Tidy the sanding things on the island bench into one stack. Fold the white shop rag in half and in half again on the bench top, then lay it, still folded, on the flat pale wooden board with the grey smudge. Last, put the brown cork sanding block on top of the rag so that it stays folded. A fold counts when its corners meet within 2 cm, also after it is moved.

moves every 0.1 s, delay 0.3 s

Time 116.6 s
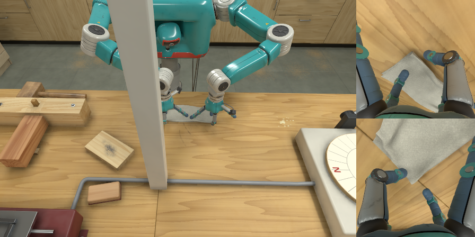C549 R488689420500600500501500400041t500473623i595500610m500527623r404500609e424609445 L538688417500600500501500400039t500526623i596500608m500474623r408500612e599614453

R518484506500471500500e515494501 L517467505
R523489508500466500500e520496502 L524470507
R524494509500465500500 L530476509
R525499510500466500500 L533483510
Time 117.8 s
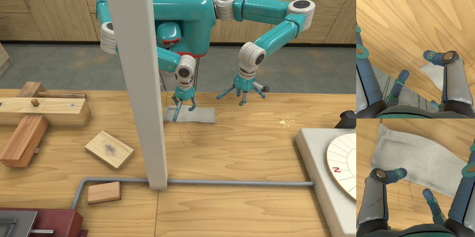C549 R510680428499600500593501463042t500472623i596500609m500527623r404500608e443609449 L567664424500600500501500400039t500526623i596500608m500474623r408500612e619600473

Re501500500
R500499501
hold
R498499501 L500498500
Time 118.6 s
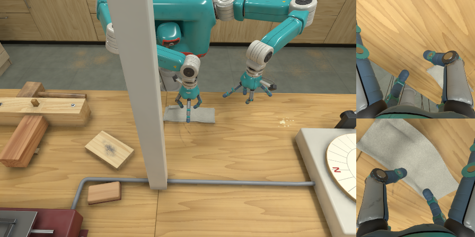C549 R514680429500600500600500496042t500472623i596500609m500527623r404500608e446610450 L572664426500600500501500400039t500526623i596500608m500474623r408500612e622599478

R468504517
R468505517e471495495
R471504515500499501500
R476503513
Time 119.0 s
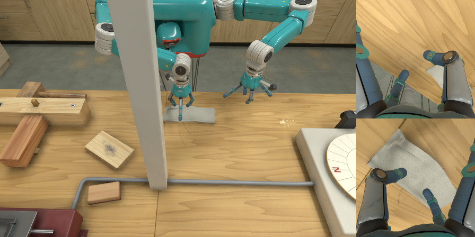C549 R504682434500600500600500496042t500472623i596500609m500527623r404500608e435609447 L572664426500600500501500400039t500526623i596500608m500474623r408500612e622599477

R482502510
R487501507
R494500504
R498499502
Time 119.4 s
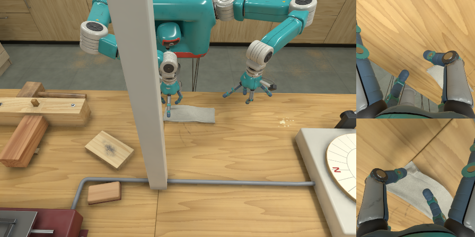C549 R492684440500600500600500497042t500472623i596500609m500527623r404500608e423607445 L572664426500600500501500400039t500526623i596500608m500474623r408500612e622599477

hold
hold
R506500498500511500500m500501500
R513502495500522500500
R517503493500527500500
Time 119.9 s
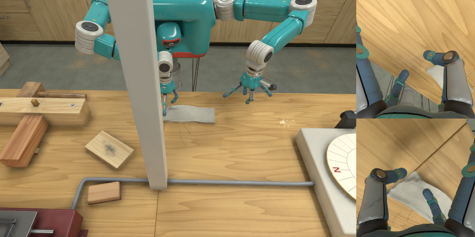C549 R488685442500600500600500497042t500472623i596500609m500527623r404500608e420607445 L572664426500600500501500400039t500526623i596500608m500474623r408500612e622599477

R517505492500526500500e518506501
R513509494500520499500e515507501 Le499498499
R509513497500513499500
R504511499499507500500
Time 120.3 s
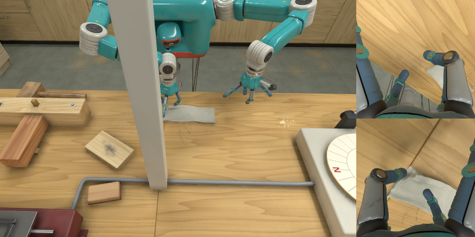C549 R493686440500600500596501472043t500472623i596500609m500528623r404500608e424609445 L572664426500600500501500400039t500526623i596500608m500474623r408500612e622599477

R500510501
R500503500500500500500
hold
hold
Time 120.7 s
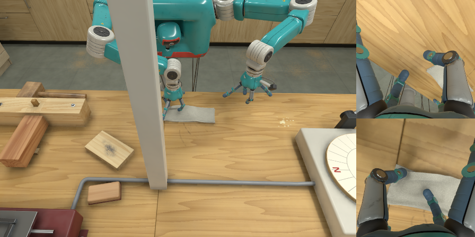C549 R497691438500600500587500451043t500472623i596500609m500528623r404500608e429612446 L572664426500600500501500400039t500526623i596500608m500474623r408500612e622598477

hold
hold
R500500501
hold
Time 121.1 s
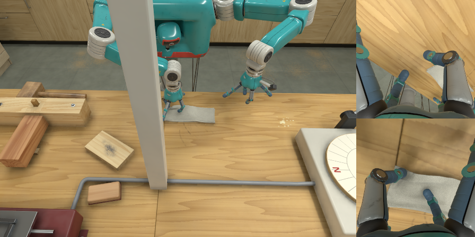C549 R497692438500600501587500451043t500472623i596500609m500528623r404500608e429613446 L572664426500600500501500400039t500526623i596500608m500474623r408500612e622598477

R500500501
R500500501
hold
R500500501
hold
Rm500500501
Rt500497501m500502501
R499500501m500503501
R498500502t500495501m500505501
Rt500495501m500506501
R498501502t500494500m500507500
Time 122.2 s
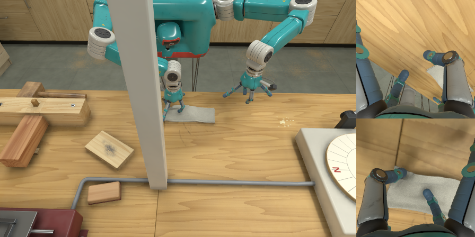C549 R497693438500600500587500451043t500472623i596500609m500528623r404500608e429613446 L572664426500600500501500400039t500526623i596500608m500474623r408500612e622598477

R497500502t500493500m500508500
R497500502
Rt500495500m500506501
hold
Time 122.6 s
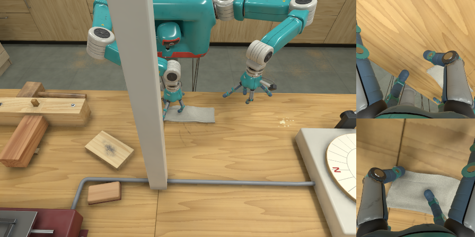C549 R496693438500600500587500451051t500467623i596500609m500532623r404500608e429613446 L572664426500600500501500400039t500526623i596500608m500474623r408500612e622598477

R500500501t500503500m500497500r501500501
Rt500510498i497500503m500489498r503500503
Rt500515496i495500504m500481494r505500504
Rt500513497i495500504m500482495r505500504
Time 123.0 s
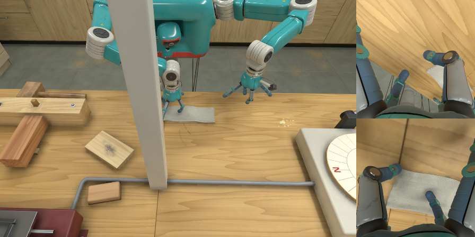C549 R496693438500600500587500451060t500462623i596500609m500535623r404500608e428613446 L572664426500600500501500400039t500526623i596500608m500474623r408500612e622598477

Rt500506499i495500504m500492498r505500504
Rt500494503i499500501m500511504r501500501
Rt500488503i505500495m500517505r495500495
Ri506500495r494500495
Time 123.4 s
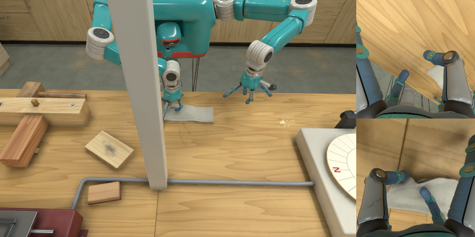C549 R495693438500600501587500451028t500477620i591500613m500518618r409500613e428613446 L572664426500600500501500400039t500526623i596500608m500474623r408500612e622598477

Rm500510502
Rm500508501
Rm500507501
Rm500507501
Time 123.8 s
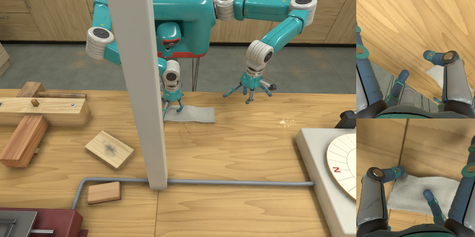C549 R496693438500600500587500451050t500467623i595500609m500530622r405500609e428613446 L572664426500600500501500400039t500526623i596500608m500474623r408500612e622598477

hold
hold
Rm500504502
R500495501t500505500m500497501
R500490501m500496500
